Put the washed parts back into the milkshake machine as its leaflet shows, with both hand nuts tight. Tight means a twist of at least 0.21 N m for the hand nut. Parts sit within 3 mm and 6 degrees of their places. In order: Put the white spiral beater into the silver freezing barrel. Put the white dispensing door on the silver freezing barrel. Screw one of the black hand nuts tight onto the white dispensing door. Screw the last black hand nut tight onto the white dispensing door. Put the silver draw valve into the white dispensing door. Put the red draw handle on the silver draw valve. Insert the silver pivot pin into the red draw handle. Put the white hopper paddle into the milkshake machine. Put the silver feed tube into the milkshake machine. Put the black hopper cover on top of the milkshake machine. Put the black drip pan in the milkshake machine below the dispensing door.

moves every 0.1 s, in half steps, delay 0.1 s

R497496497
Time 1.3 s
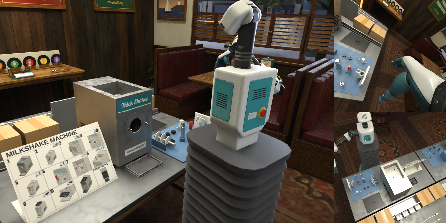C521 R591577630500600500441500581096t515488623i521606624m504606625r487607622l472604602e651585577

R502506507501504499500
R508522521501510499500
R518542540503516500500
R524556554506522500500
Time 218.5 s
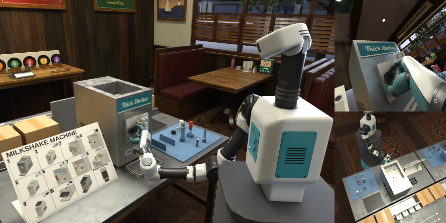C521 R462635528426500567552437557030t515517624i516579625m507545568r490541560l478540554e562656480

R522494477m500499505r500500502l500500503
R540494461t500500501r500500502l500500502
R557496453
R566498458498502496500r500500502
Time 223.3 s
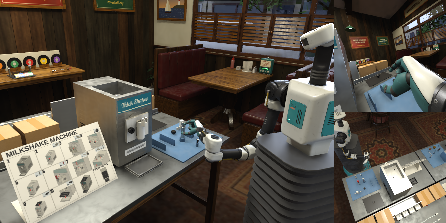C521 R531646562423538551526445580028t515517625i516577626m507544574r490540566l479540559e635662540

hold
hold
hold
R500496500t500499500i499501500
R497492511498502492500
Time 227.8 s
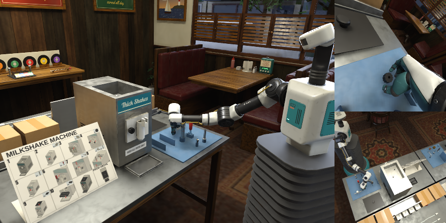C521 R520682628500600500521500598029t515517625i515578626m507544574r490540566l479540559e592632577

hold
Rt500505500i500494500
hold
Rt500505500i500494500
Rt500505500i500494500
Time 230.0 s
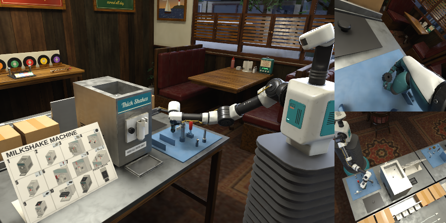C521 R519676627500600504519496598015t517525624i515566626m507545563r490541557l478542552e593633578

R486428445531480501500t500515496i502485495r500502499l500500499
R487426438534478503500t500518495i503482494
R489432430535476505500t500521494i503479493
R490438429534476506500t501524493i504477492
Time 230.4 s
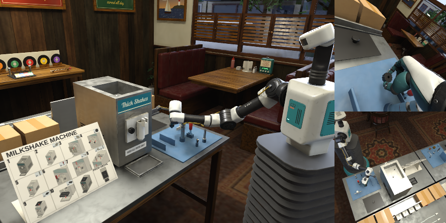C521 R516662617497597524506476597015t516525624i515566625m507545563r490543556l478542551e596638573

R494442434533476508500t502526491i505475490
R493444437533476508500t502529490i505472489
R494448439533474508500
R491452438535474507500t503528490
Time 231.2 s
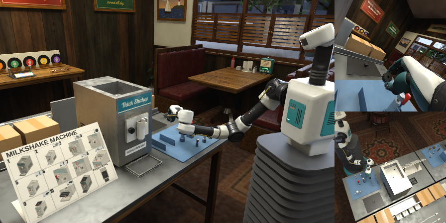C521 R511643594474576560481435574013t513527624i520565626m507545563r490543556l478542551e604650559

R489470442536476502500
R487472443536476502500
R481474441535476500500
R479478438535476500500
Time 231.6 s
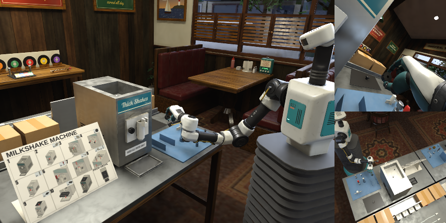C521 R508636583462560571472420553014t517526624i520566626m507545563r490543556l478542551e608653553

R478480439535476500500
R478484436535476500500
R480488435536476497500t506529490i500472488
R480492431536478497500
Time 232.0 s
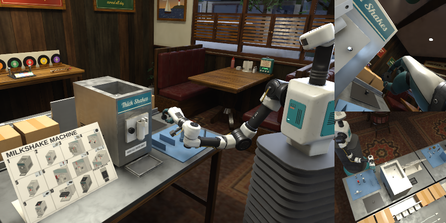C521 R503632571451542576465410527014t517526624i520566626m507545563r490543556l478542551e610655549

R480494431536478497500
R479498429536476497500i505474490
R477504430536476497500t499528490
R476510428536478497500
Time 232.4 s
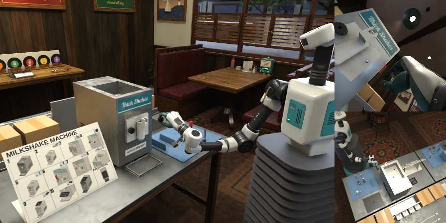C521 R499632557440524576461408499014t522526624i517566625m507545563r490543556l478542551e612656546

R474512429535478500500i501472489
R474514436533478501500
R477512449532480502500i499471488
R476508472525484504500t505528490i495470487
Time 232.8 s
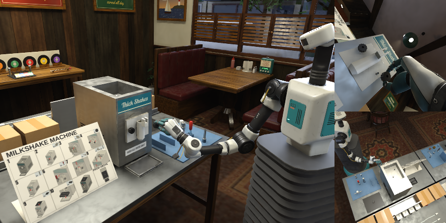C521 R493634543430507571463411473013t516527624i525566626m507545563r490543556l478542551e610656545

R473504502514490504500
R475498517i505473490
Rt499521493i502480493
R499496503t498512497i500487496m500500499
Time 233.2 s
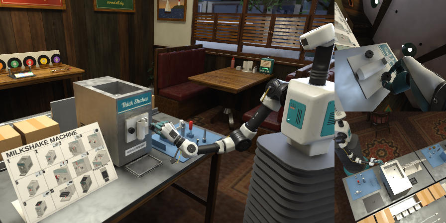C521 R488635543426500567467413463014t521526624i517566626m507545563r490543556l478542551e607654548

hold
Rt498513497
hold
hold
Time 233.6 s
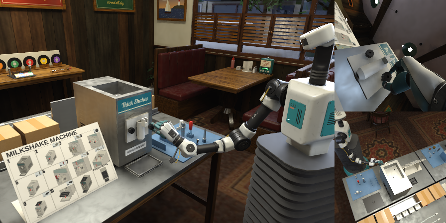C521 R488635543426500567467413463015t520525625i515566625m507545562r490543556l478542551e607654548

hold
R501492502500502500500t498514497m500500501
R499490505499504498500
R498490508499506498500
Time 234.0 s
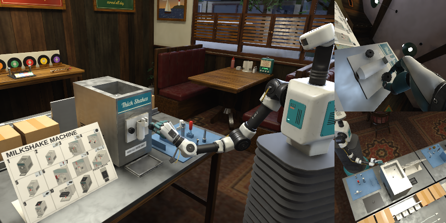C521 R488635543426500568466413463015t518525625i515566625m507545562r490543556l478542551e607654548

R498492508499506498500
R500492507
R501490506499504498500
hold
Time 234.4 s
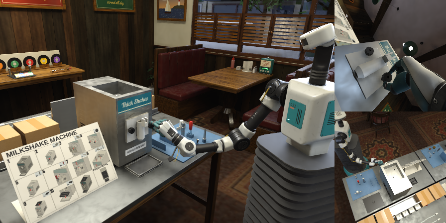C521 R487634545429501570464414465015t517525625i515566625m507545563r490543556l478542551e606653548

hold
hold
hold
Rt499514496
hold
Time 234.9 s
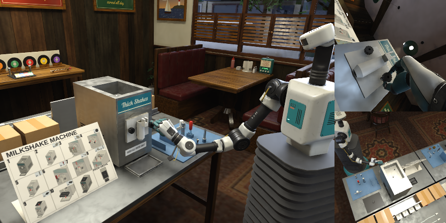C521 R487634546429502571463414466015t517525625i515566625m507545563r490543556l478542551e606653547

hold
R503498498501498502500
R504498495
R504500495501496502500
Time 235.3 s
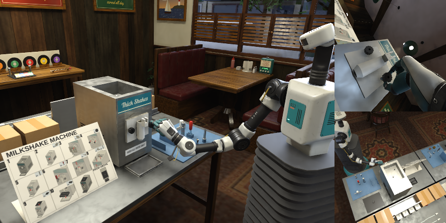C521 R487634546429502570464414465015t516525624i515566625m507545563r490543556l478542551e606653548

R502498496499496503500
hold
hold
hold
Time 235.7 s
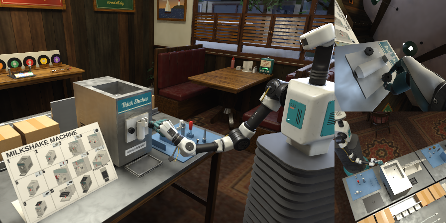C521 R487634545428501569465413465015t516525624i515566625m507545563r490543556l478542551e606653548

R502496496
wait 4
R500496500502498499500
R500496500502496499500
R498498501
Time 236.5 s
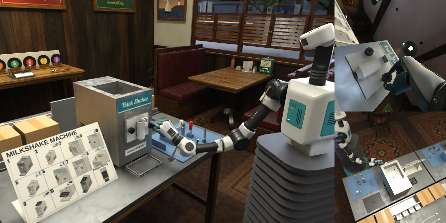C521 R487634545427501569465413464015t516525624i515566625m507545563r490543556l478542551e606653549

R498498501
R498498501
R498496501
R499496503
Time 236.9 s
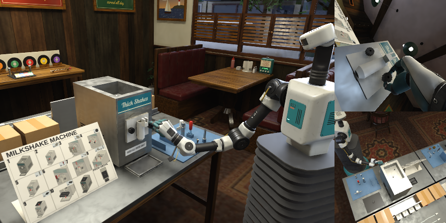C521 R486635545426501568465414463015t516525624i515566625m507545563r490543556l478542551e606653549

R499496503
R499496503
R498496504
R496496505t499515496i502485496
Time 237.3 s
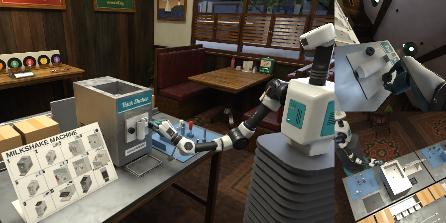C521 R485634546426501568466414463015t516525624i515566625m507545563r490543556l478542551e605653549

R502496499t500519495i503482495
R503496498t501520494i503482494
hold
Rt502520495
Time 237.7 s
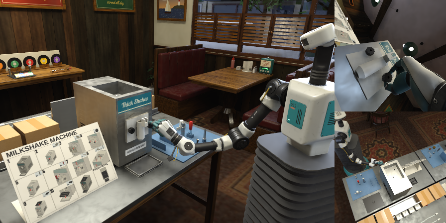C521 R485634546426501568465414464014t514525624i515565625m507545563r490543556l478542551e605653549

hold
hold
Rt501514497i502487497m500500499
R503496498
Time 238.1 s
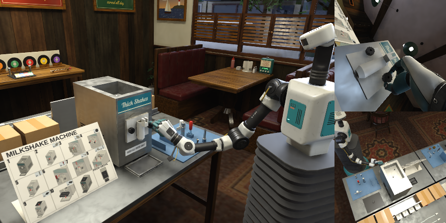C521 R486634546426501568465414463015t514525624i515565625m507545563r490543556l478542551e605653549

R505494497t502514497
R505492497499500498500
R503492498
R502494499499502498500
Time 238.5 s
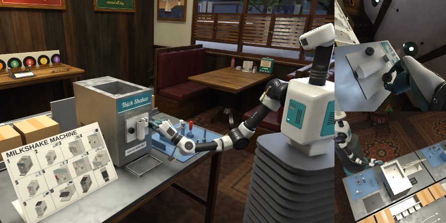C521 R486634546426502568465414464015t515525624i515566626m507545562r490543556l478542551e606653549

hold
R500494500
hold
R501494502
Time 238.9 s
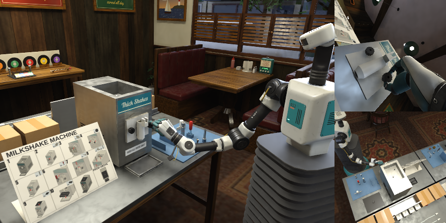C521 R485634546427502568464414465015t515525624i515566626m507545562r490543556l478542551e605653549

R501496502
R499496503
R499496503
R499496503
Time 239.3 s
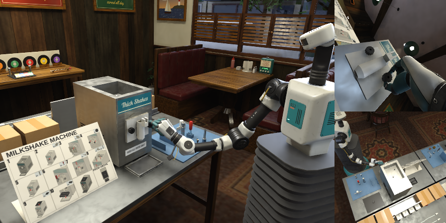C521 R485634547427502568464414464015t515525624i515566626m507545562r490543556l478542551e605653549

R499496503
R499496503
R497496502
R497496502
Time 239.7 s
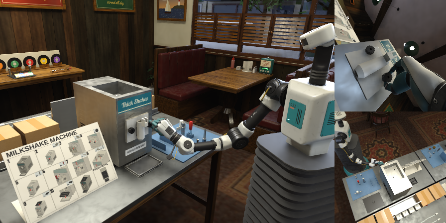C521 R484634547427502568464414465015t515525624i515566626m507545562r490543556l478542551e604652549

hold
R499496503
R499494503t501515496i502486496m500500501
R499496503
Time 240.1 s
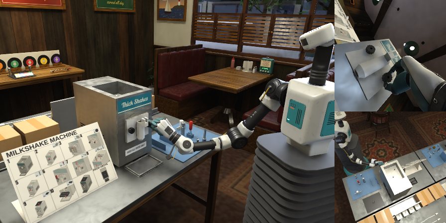C521 R484634548427502568464414464015t515525625i515566626m507545562r490543556l478542551e604652550

Rt502518495i503484495
R499496503t502521494i503481494
Rt503524493i504478493
Rt502527491i504476491
R502496499t503529490i505473489
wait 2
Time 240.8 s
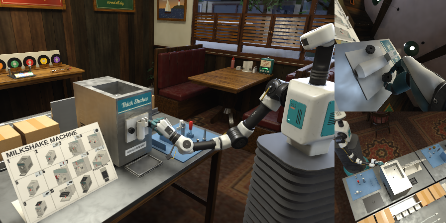C521 R484634548427502568464414464014t515525624i515565625m507545563r490543556l478542551e603652550

hold
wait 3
R499500498501498502500
R498504497502496503500
R498504497502496503500
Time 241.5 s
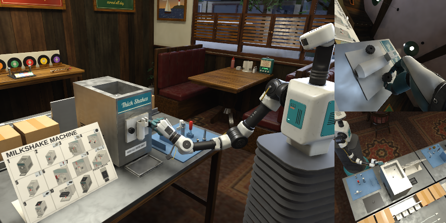C521 R483634548426501568466413464014t515526624i515565625m507545563r490543556l478542551e603652550

hold
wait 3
Rt501509498i501491498m500500501r500500501l500500501
Rt500496500i500504500m500500502r500499502
Rt498496500i502504500m500500503r500499502l500499502
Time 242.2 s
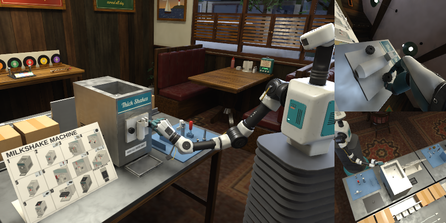C521 R483634548426500567467413463015t514525624i515566626m507545563r490543556l478542551e603652550

R499500498t493498500i508502500r500499502l501499502
Rt487502500i513496500m500500502r500500502
Rt485507500i515492500m500500502r500500502l501500502
Rt490509500i510491499
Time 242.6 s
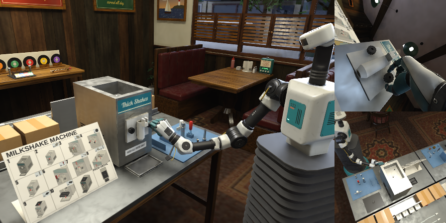C521 R483635548426500567467413463017t504524624i526567626m507545566r490542559l478541553e603652550

Rt500511500i501490498m500500502r500500501
Rt510515499i493486496r500500501
Rt514516498i490483495
Rt515510499i491486495l500500501
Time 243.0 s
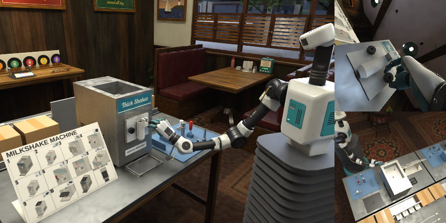C521 R483635548426500567467413463003t499533624i531560625m507545569r490542560l479541555e603652550

hold
Rt515511498
Rt514513497i492485494m500500501r500500501
Rt515515496i492484493
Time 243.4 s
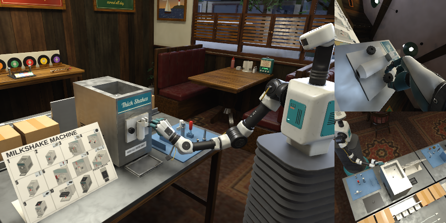C521 R483634548425500567467413463008t503530625i528562626m507545569r490542561l478541555e603652550

Rt514516495i492483493
Rt513518494i494482493
Rt511519494
Rt509520494
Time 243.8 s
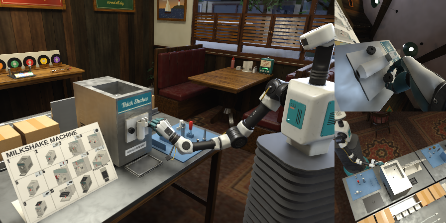C521 R483634548425500567467413463014t512526625i517566626m507545570r490542562l478541556e603652550

Rt501499499i499500499
Rt499496499i499503499
Rt498496499i500503499
Rt495497500i505501500
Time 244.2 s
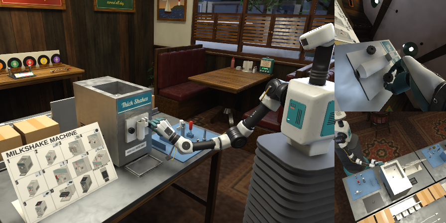C521 R483635548426500567467413463018t514524624i515570625m507545570r490542562l478541556e603652550

Rt488501500i511497500
Rt485506500i515493500
Rt486509500i512491500
Rt495510500i504490499
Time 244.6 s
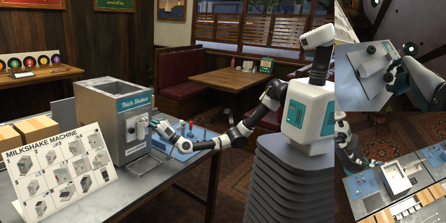C521 R483635548426500567467413463015t500525624i529566625m507545570r490542562l478541556e603652550

Rt507514499i496487497
Rt514517498i491483495
Rt516511499i491485495
hold
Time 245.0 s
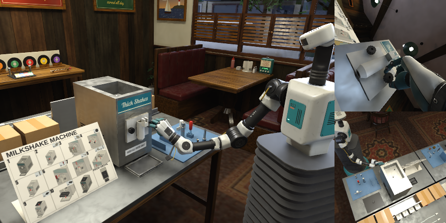C521 R483635548426500567467413463004t499533624i531560626m507545570r490542562l478541556e603652550

Rt515511498
Rt515512497i492485493
Rt515514496i491485493
Rt515515496
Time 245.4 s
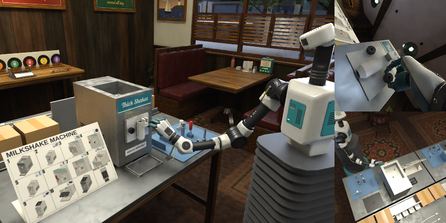C521 R483634548425500567467413463009t503530625i527563626m507545570r490542562l478541556e603652550

Rt515517495i493483493
Ri495481493
Rt511519494
Rt502500499i497499499
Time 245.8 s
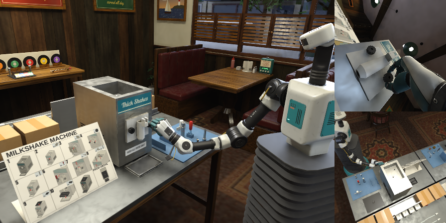C521 R483634548426500567467413463014t513526625i517567626m507545570r490542562l478541556e603652551

Rt500497499i499501500
Rt499496499i500503499
Rt497497500i503501500
Rt491500500i509499500
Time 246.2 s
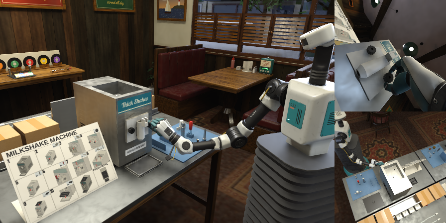C521 R483635548426500567467413463019t514523624i515570625m507545570r490542562l478541556e603652550

Rt486504500i514495500
Rt485508500i514492500
Rt492509500i508491499
Rt502512500i499489498
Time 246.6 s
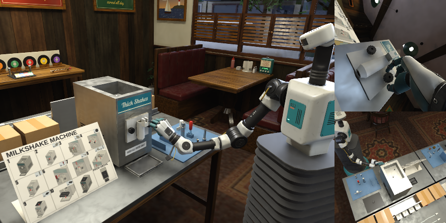C521 R483635548426500567466413463012t498527625i531564626m507545570r490542562l478541556e603652550

Rt511516499i492484496
Rt513516497i490482494
Rt515510499i491486495
Rt515510499
